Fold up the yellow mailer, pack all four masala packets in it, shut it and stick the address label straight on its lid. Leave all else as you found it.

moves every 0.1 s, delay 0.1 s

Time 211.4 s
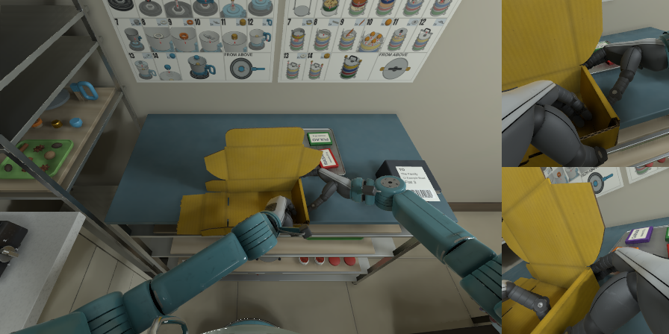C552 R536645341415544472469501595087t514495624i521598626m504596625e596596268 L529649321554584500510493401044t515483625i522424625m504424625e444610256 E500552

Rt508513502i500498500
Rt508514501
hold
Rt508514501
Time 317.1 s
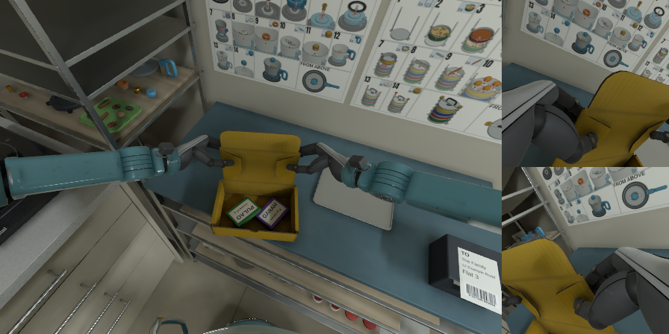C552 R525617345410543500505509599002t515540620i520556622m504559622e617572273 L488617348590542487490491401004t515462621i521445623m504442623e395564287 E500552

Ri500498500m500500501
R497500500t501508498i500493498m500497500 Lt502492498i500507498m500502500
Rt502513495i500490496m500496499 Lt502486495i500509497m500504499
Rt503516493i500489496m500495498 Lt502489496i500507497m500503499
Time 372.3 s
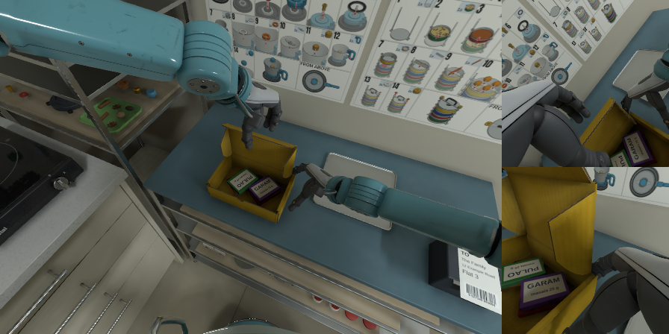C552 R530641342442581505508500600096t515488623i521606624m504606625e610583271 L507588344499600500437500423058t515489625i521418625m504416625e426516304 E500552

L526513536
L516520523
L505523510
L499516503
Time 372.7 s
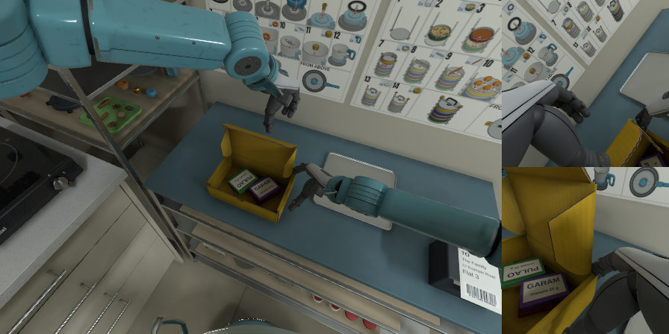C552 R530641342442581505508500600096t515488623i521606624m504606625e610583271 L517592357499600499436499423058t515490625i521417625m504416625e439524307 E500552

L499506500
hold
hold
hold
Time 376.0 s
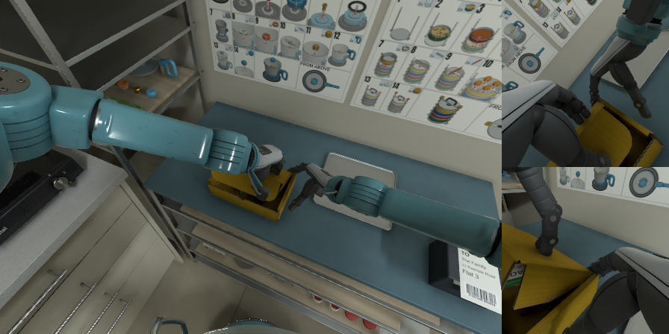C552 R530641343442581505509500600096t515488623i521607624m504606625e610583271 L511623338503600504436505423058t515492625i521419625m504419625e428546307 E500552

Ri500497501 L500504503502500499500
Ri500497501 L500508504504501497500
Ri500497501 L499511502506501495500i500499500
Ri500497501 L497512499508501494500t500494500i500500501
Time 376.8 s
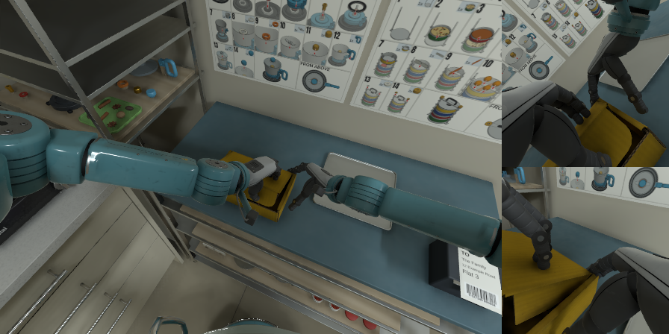C552 R530641343442581505509500600096t515488623i521605624m504606625e610583271 L510630336516597519437525426059t516491625i521418626m504419625e420560303 E500552

Lt499495500i500503500
Lt499497500i500502500
Lt499498500i500501500m500499500
L500502501497500503500
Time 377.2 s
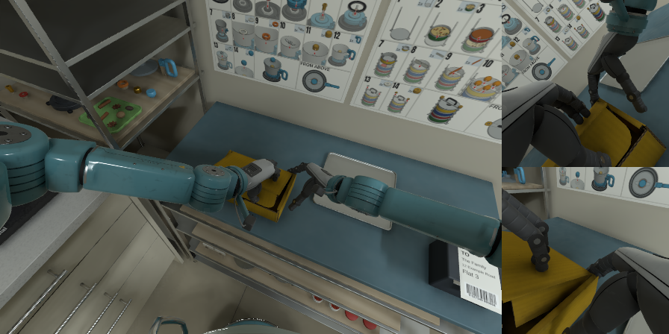C552 R530641343442581505509500600096t515488623i521605624m504606625e610583271 L510630336517596521438527427058t516491625i521418625m504419625e419563301 E500552

L499505501492501507500e513481510
Ri500499500 L499506500489501510500t499495500i500502500m500501500e518474512
L498509498487500511500t500491500i500505500m500503500e521475511
L497514496487500511500e522480509
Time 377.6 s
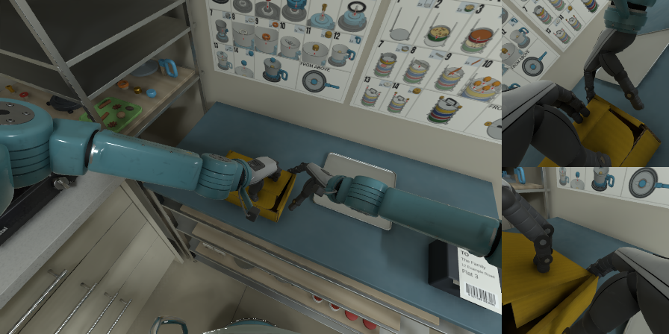C552 R530641343442581505509500600096t515488623i521605624m504606625e610583271 L510630336509599511435514425060t515490625i521416625m504416625e423556305 E500552

Ri501500500 L495518494487500511500
L494523492488500511500
L494527492489500510500e516504502
L494529492490500509500
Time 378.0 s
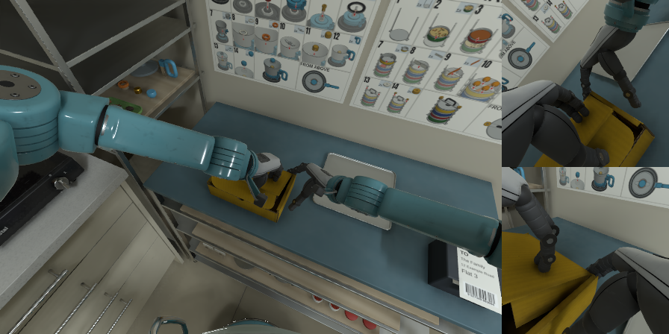C552 R530641343442581505509500600096t515488623i522605624m504606625e610583272 L510629337500600500435500424056t516486625i520415624m504415624e429548308 E500552

Lt499499500i501506501
R500501502 L500501502500500500500
hold
Ri499501500
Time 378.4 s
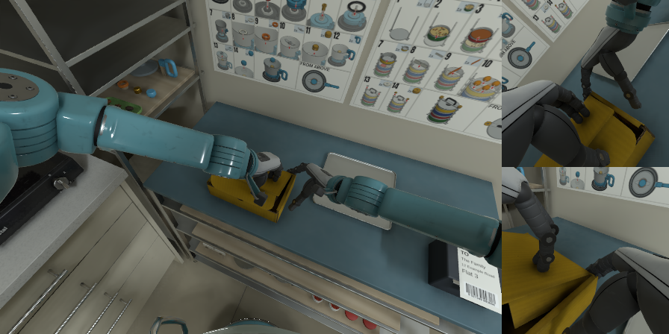C552 R530641343441581505509500600096t515488623i522604625m504606625e610583271 L510628336502600501435502424056t516489625i521419625m504418625e428548307 E500552

hold
Ri500502499
Lt499496499i500501500
hold
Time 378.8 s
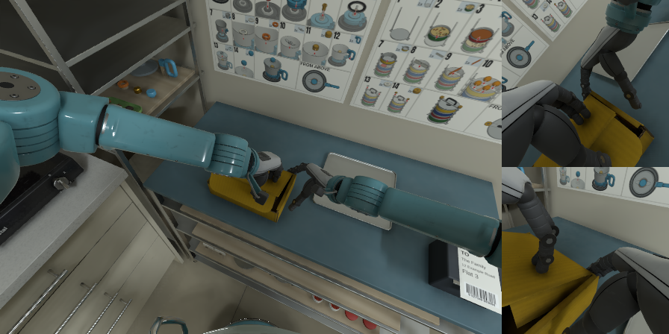C552 R530641343442581505508500600096t515488623i521606624m504606625e610583271 L510628336500600499435500424057t516491625i521419625m504420625e429548307 E500552

Lt499496499i500501500m500499500
Lt499496500
hold
Li500501500
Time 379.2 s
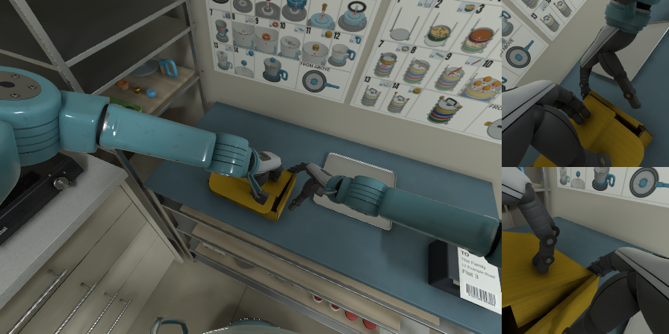C552 R530641343442581505508500600096t515488623i521606624m504606625e610583271 L510629336500600499435499424059t516492624i521419625m504419625e429548307 E500552

Lt500496500
hold
hold
hold
hold
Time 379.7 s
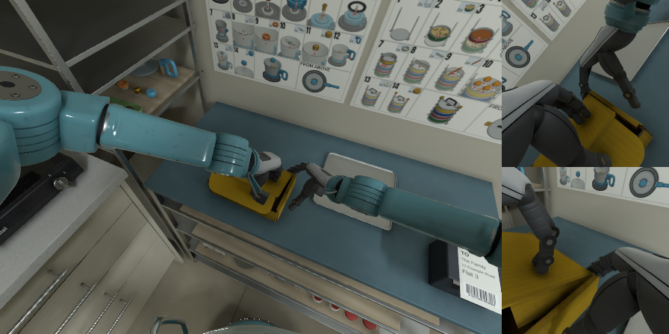C552 R530641343442581505508500600096t515488623i521606624m504606625e610583271 L510629336500600499435499424059t516492624i521419625m504419625e429548307 E500552

hold
hold
hold
Lt499497500
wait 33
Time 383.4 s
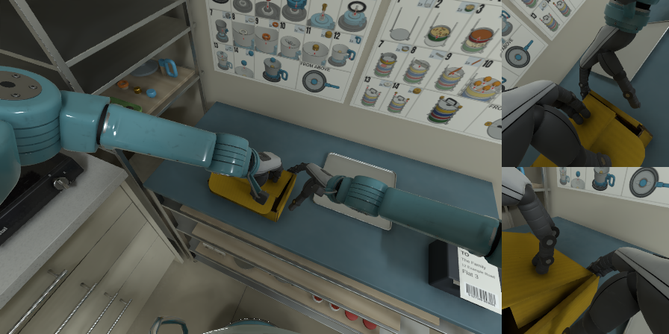C552 R530641343442581505508500600096t515488623i521606624m504606625e610583271 L510629336500600499435499424059t516492624i521419625m504419625e429548307 E500552

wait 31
L498496498502501498500
L497491495504501498500
L498488497502501500500t500498500i500497500m500498500
L501488502499501502500
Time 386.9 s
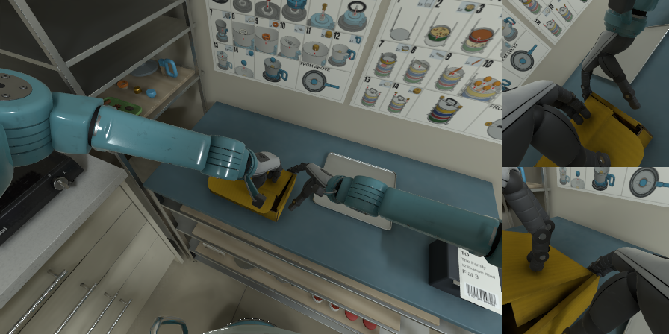C552 R530641343442581505508500600096t515488623i521606624m504606625e610583271 L509626335501600502434502425056t515490624i521419625m504419625e427548307 E500552

L504492508497501503500e511484503
L505497511497500503500e514487503
L505503510
Ri500498501 L504508507500500500500
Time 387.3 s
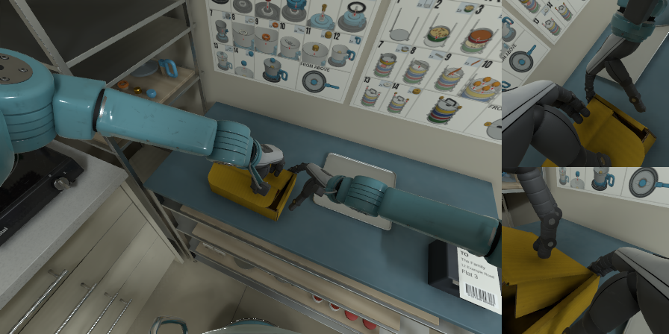C552 R530642343442581505508500600096t515488623i521607623m504606625e610583271 L511624338498600498434497425061t516492624i521416625m504417625e430543308 E500552

L502510504502500498500t499495500
L500510501505500496500
Ri500496501 L498510499506500494500t499492500
Ri500495502 L498509498507500494500t499491500
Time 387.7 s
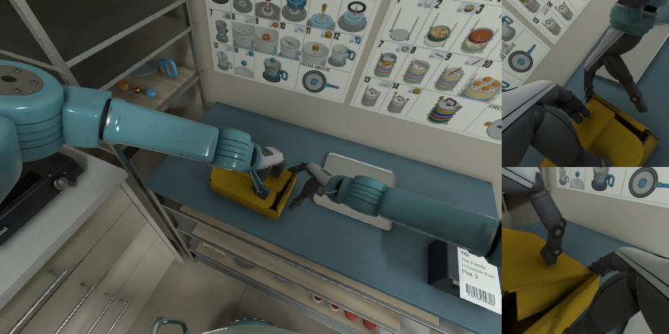C552 R530641343442581505509500600096t515488623i521609623m504606625e610583271 L511628339501600502434502425063t515495624i521416625m504417625e431546308 E500552

L498509497507500494500t499490500
Ri501495502 L498509497506500495500t500490500
Ri501494502 Lt500490500
Ri501494502 L500502500502500498500t501490500
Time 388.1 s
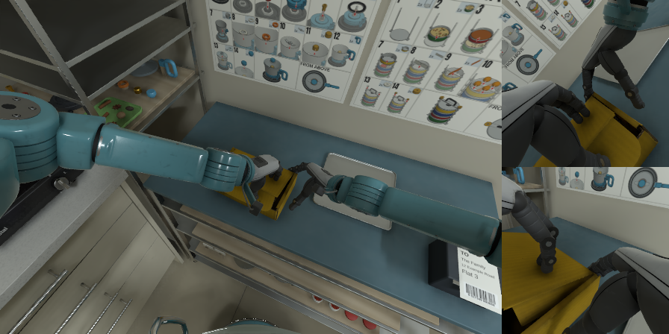C552 R530641343442581505509500600096t515488623i521608623m504606625e610583271 L510631338508599510434513426061t514492624i521416625m504417625e425555305 E500552

Ri501494502 Lt501490500
Ri501494502 L501500501t501490500
Lt501490500
Ri501493502 Lt501490500
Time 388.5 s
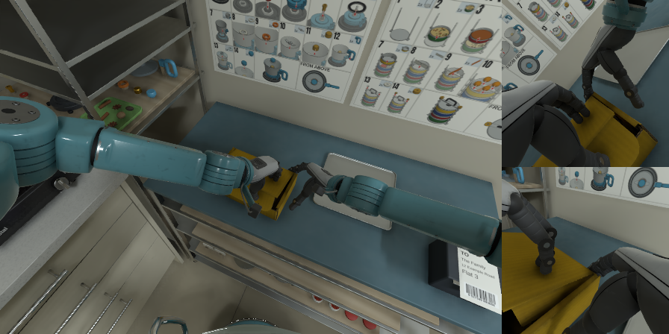C552 R530641343442581505509500600096t515488623i521607624m504606625e610583271 L510631338508599511434514426060t514491624i521416625m504417625e424556305 E500552

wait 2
Lt502490500
Ri501492502
Ri501491503
Ri501489503
Ri501488503
R498501498i501487503
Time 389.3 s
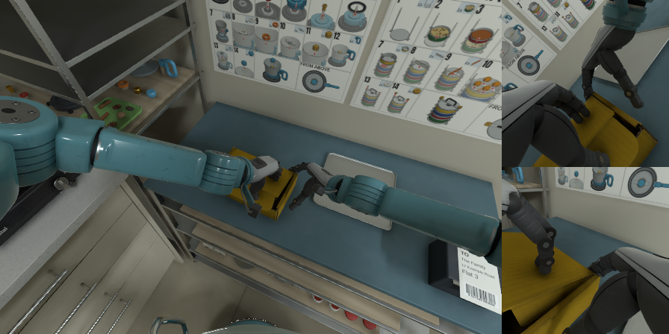C552 R530641343442581505509500600096t515488623i521605624m504606625e610583271 L510631338508599511434514426059t515490625i521416625m504417625e424556305 E500552

Ri501487503 Lt502490499
Ri501487503
Ri501486503
hold
Ri502487503
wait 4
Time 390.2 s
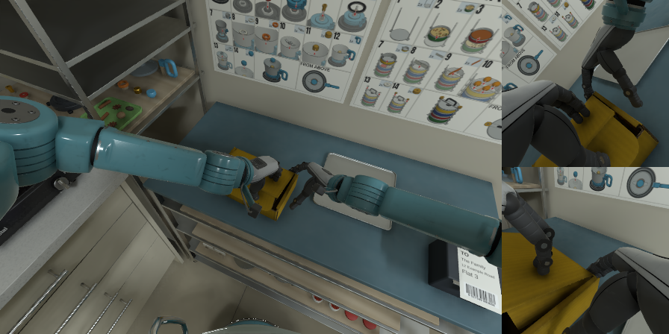C552 R531641344442581506510500600096t516488623i521602625m504606625e610583271 L510631337508599511434513426059t515490624i521416625m504417625e424556305 E500552

hold
hold
hold
hold
hold
hold
Lt501489500
Ri501488503
hold
hold
hold
hold
hold
hold
hold
hold
hold
Ri500488502
hold
Lt501488499
hold
hold
Ri501488503
hold
Ri502488503
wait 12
Lt502489499
hold
hold
hold
hold
hold
Lt501489500
hold
hold
hold
hold
hold
hold
L501497502500502500500
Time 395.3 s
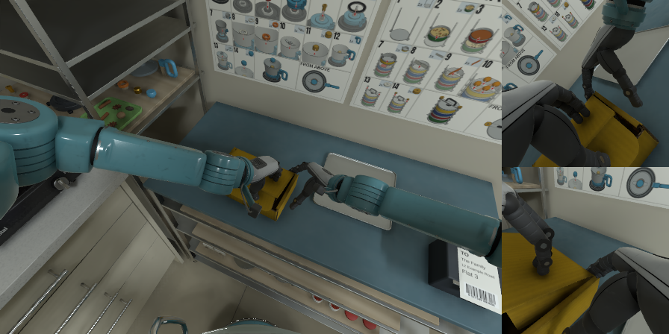C552 R531641344442581506510500600096t516488623i521602625m504606625e610583271 L510631337508599511434513426059t515490624i521416625m504417625e424556305 E500552

L501494503499503501500
L502492504497503503500e509480506
L503492506495501504500
L504491507494500505500t500490499
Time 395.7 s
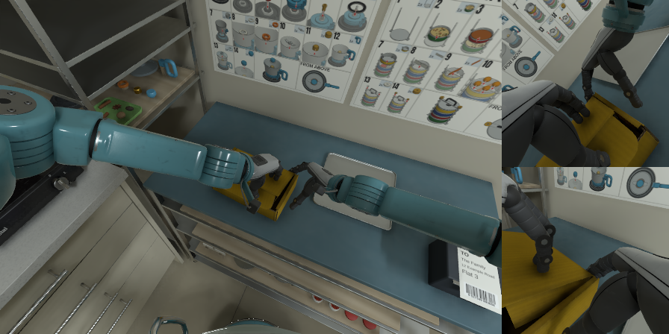C552 R531641344442581506510500600096t516488623i521601626m504606625e610583271 L510629338506600508432510428057t516489625i521416625m504417625e426551306 E500552

Ri501489502 L505491507494500506500e518483505
L505492507494500506500e516488503
L505493507495500505500t499491499e514492502
L505496507497500503500
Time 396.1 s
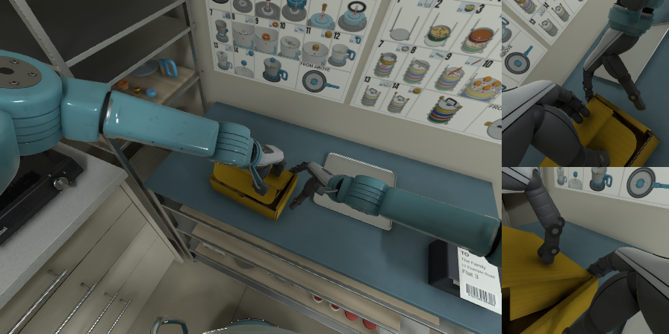C552 R531641344442581506510500600096t516488623i521601626m504606625e610583271 L511626340498600498431497427057t516488624i521416625m504417625e432543308 E500552

L504500506t499492499
Ri500489502 L502501505
hold
hold
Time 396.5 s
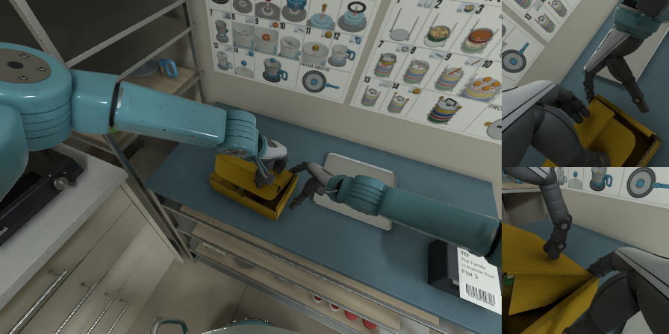C552 R531642344442581506510500600096t516488623i521601625m504606625e610583271 L512625341495600495432492427059t515490624i521416625m504417625e435542309 E500552

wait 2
Lt499489500
hold
Ri501489502
hold
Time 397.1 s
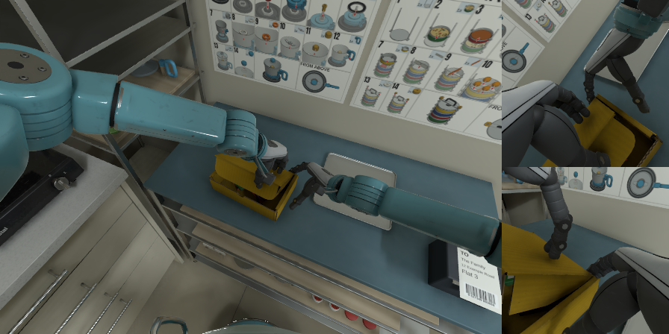C552 R531642344442581506509500600096t516488623i521601625m504606625e610583271 L512625341495600495432493427059t515490624i521416625m504417625e436542309 E500552

hold
hold
hold
hold
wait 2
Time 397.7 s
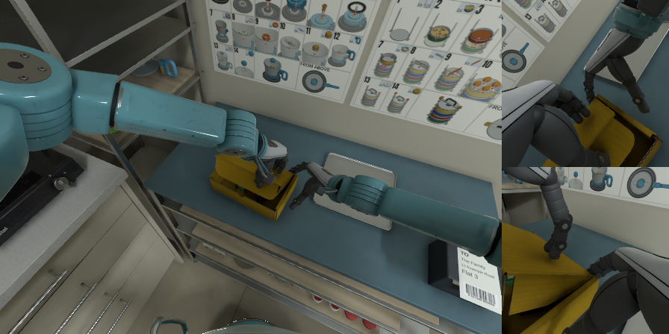C552 R531642344442581506509500600096t516488623i521601625m504606625e610583271 L512625341495600495432493427058t515490624i521416625m504417625e436542309 E500552

Ri502489502
hold
hold
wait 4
Ri501489502
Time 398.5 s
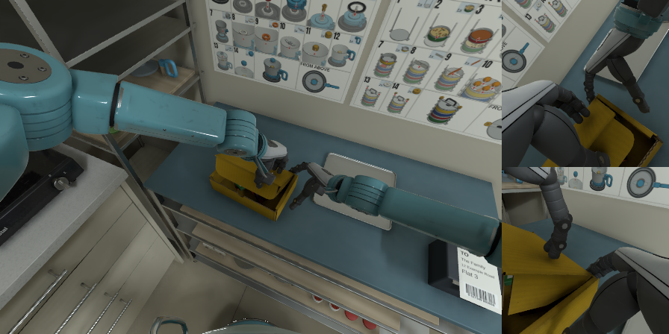C552 R531642344442581505510500600096t516488623i521601625m504606625e610583271 L512625341495600495432493427058t515490624i521416625m504417625e436542309 E500552

hold
hold
hold
Ri500489502
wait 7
Lt499490499
hold
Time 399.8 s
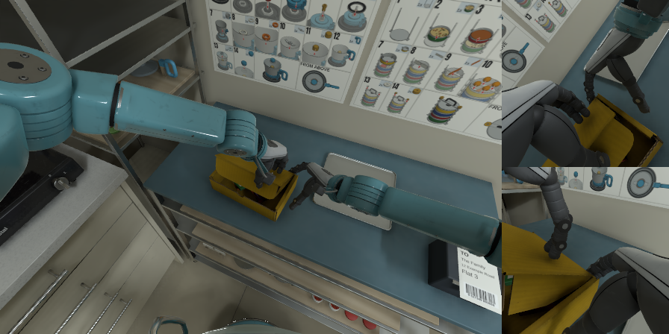C552 R530642344442581505509500600096t516488623i521600625m504606625e610583271 L512625341495600495432493427058t515490624i521416625m504417625e436542309 E500552

hold
hold
Lt499491500
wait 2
Lt499491500
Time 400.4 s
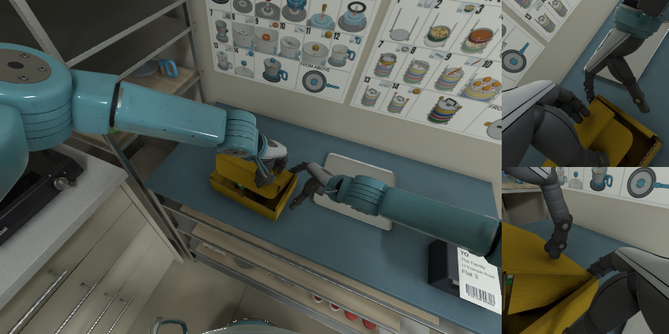C552 R530642344442581505509500600096t516488623i521600625m504606625e610583271 L512625342495600495432493427058t515489625i521416625m504417625e436542309 E500552

Ri501489502
hold
Lt499491499
hold
Lt500491499
hold
Lt500492500
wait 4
Ri502490502
hold
hold
hold
Lt501491499
Ri501490502
hold
hold
Ri500490502
L500504500503500498500
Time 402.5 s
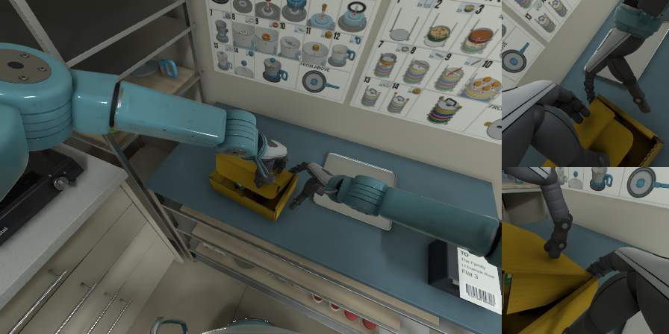C552 R531642344442581505510500600096t516488623i521600625m504606625e610583271 L512625342495600495432493427059t515490624i521416625m504417625e435542309 E500552

L498508498505500496500t501491500
L497510496506500494500
L497510496507500493500
L498510496508500492500t500491500
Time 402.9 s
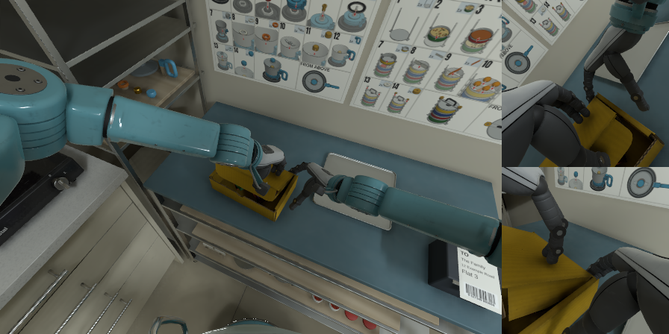C552 R530642343442581505509500600096t516488623i521600625m504606625e610583271 L512628340500600501431501427058t516490624i521416625m504417625e432546308 E500552

L498510497508500492500
L497510497508500492500
L497509497508500493500t500491500
L498506498505500495500
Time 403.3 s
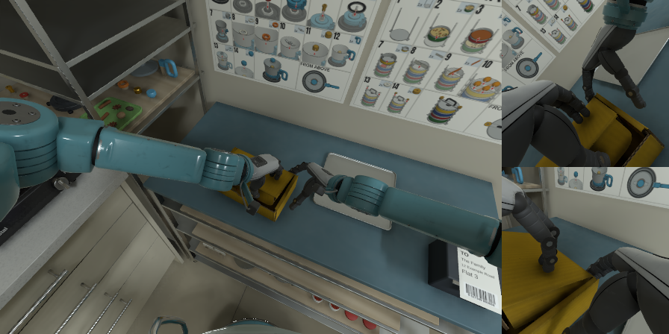C552 R530642343442581505509500600096t516488623i521600625m504606625e610583271 L511632339511599512432516428058t515489624i521416625m504417625e424556305 E500552

L500502500
Ri501490502 Lt500493500
hold
Lt500493500
hold
Lt500494500
hold
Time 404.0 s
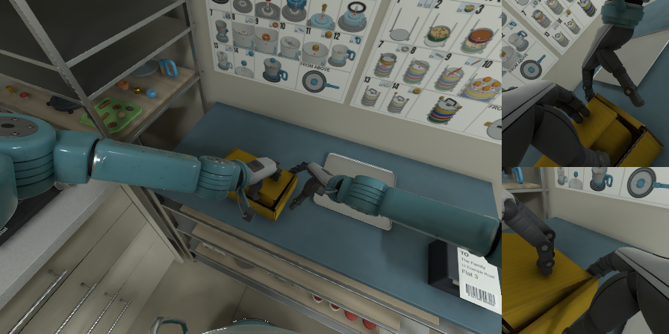C552 R530642343442581505509500600096t516488623i521599626m504606625e610583271 L510633339513598515433520429058t515489625i521416625m504417625e422561303 E500552

hold
hold
Lt499494500
hold
hold
hold
Lt500493499
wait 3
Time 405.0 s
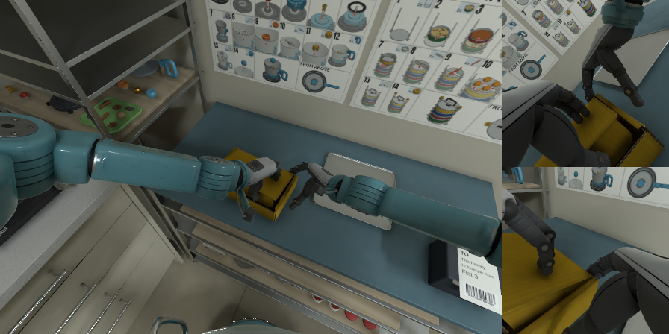C552 R530642343442581505509500600096t516488623i521599626m504606625e610583271 L510633339513598515433520429058t515490624i521416625m504417625e422561303 E500552

hold
hold
hold
hold
hold
hold
Lt500494500
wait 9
Lt500493501
hold
hold
hold
hold
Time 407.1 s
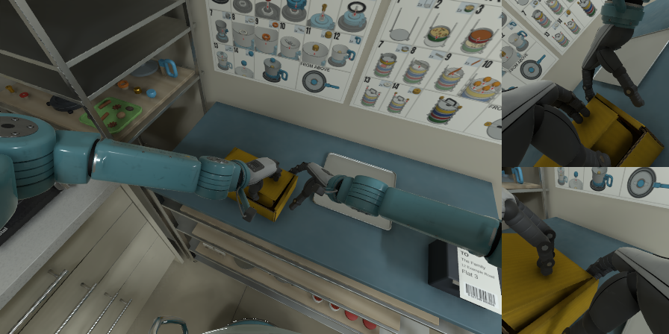C552 R530642343442581505509500600096t516488623i521599626m504606625e610583271 L510633338513598515433520429059t515490625i521416625m504417625e422561303 E500552

Lt500493499
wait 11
Ri502491502
hold
hold
Ri501491502 Lt500493500
hold
hold
hold
Ri500491502
Lt500492500
hold
L500501500498501502500
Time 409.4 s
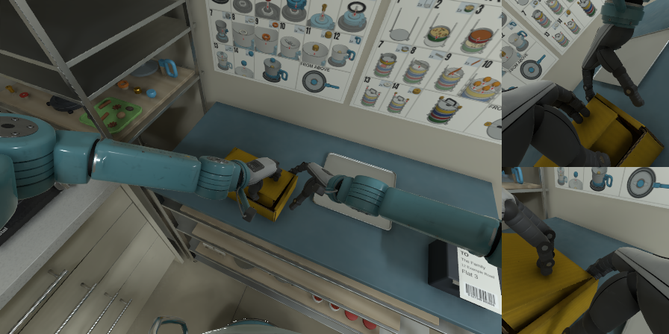C552 R530641343442581506509500600096t516488623i521599626m504606625e610583271 L510633339513598515433520429059t515490624i521416625m504417625e422561303 E500552

L499502499494502506500
Ri501492501 L499502499492502509500e518474511
L499504497491501509500t499493499
L498506497492500508500t499493499i501502500
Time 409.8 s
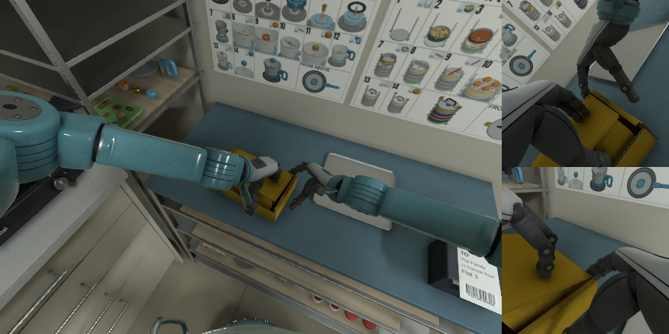C552 R530641343442581506509500600096t516488623i521599626m504606625e610583271 L510633338505600507430508429060t516490625i521415625m504415625e425555305 E500552

L498506497492500507500m500502501
L498506497493500506500m500503501e511496503
Ri500493502 L499506497495500505500t498494500i501504501e507501501
L500504498497500504500t499498500i500501500m500502500e505502500
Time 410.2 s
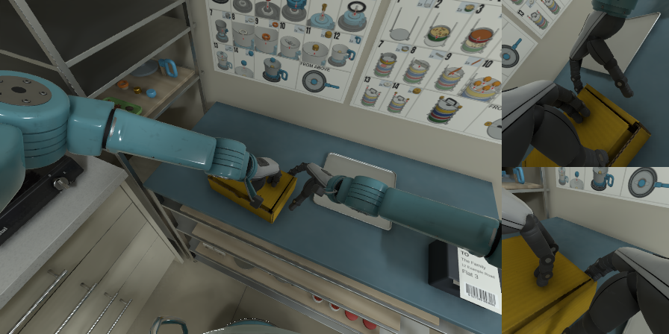C552 R530641343441581505509500600096t516488623i522595627m504606625e610583271 L509634336497600497430496428053t515485624i522417625m504417625e430549307 E500552

L500502499498500502500t500504500
Ri500499500 Lt501506500
Ri500500499 Li499499500
Ri500502499 Lm501500500
